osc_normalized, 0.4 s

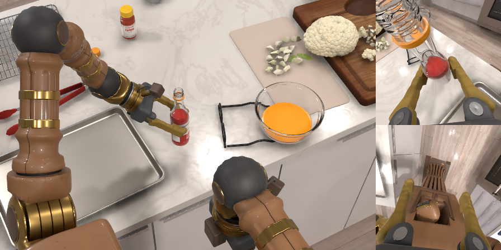R 299 20 310, 0 0 -100, 0 -100 0, 100. L 412 449 112, 69 -43 -59, -53 -85 0, 43. Camera 65 -306 1148, 27 56 -78, 89 -45 -1

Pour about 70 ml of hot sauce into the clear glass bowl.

[0.000, 0.000, 0.000, 0.000, 0.000, 0.000, -1.00, 0.000, -0.001, 0.051, 0.000, 0.000, 0.000, 0.32]
